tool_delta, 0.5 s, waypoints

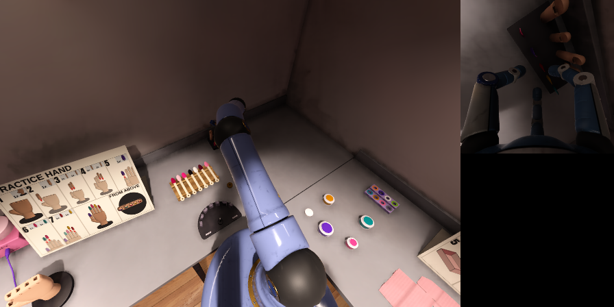R -7 768 734, -13 96 25, 54 -14 83, 44, tips 0 -30 147, 26 15 147, -26 15 146. Base. Head -11 51. Camera 834, 0 78 63, 100 0 0

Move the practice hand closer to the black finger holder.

R501503512500500500501t500500500i500500500m500500500 B500500500
